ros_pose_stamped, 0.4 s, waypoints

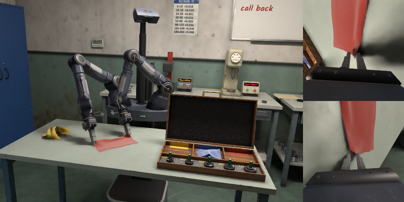R 530 -164 26, 37 37 -85, 61 60 52, 18. L 363 7 26, 37 37 -85, -60 -60 -53, 18. Base. Camera 1863 431 636, -95 -18 -24, -19 98 3
right_pose: {position: {x: 0.5299, y: -0.1642, z: 0.0260}, orientation: {x: 0.370, y: 0.888, z: 0.253, w: 0.102}}
right_gripper: {position: 0.0182}
left_pose: {position: {x: 0.3626, y: 0.0066, z: 0.0261}, orientation: {x: -0.888, y: 0.369, z: -0.105, w: 0.253}}
left_gripper: {position: 0.0183}
base: {forward: 0.0000, left: 0.0000, turn_left: 0.000}

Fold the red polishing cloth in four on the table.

right_pose: {position: {x: 0.5199, y: -0.1720, z: 0.0407}, orientation: {x: 0.374, y: 0.898, z: 0.215, w: 0.088}}
right_gripper: {position: 0.0212}
left_pose: {position: {x: 0.3540, y: -0.0040, z: 0.0416}, orientation: {x: -0.898, y: 0.373, z: -0.091, w: 0.215}}
left_gripper: {position: 0.0213}
base: {forward: 0.0000, left: -0.0001, turn_left: 0.000}
